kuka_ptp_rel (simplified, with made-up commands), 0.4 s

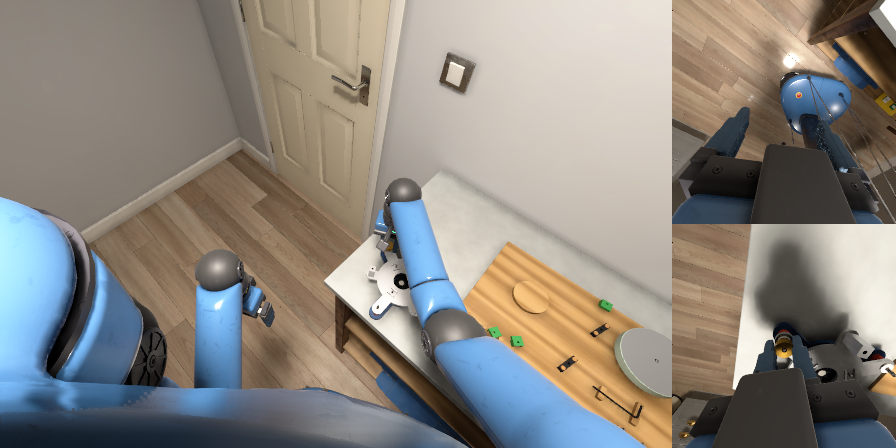R joints -26 32 61 0 -94 24, 570 19 59, 0 0 -100, 2 -100 0, 25. L joints 21 -23 137 0 -114 -21, 264 287 110, 0 0 -100, 0 -100 0, 94. Torso joints 783. Base. Camera 97 22 836, 53 17 -83, 31 -95 0

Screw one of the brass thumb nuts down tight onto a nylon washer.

R: PTP_REL {A1 0.00, A2 -0.06, A3 0.07, A4 0.07, A5 0.06, A6 48.42}
R: GRIP(0.0)
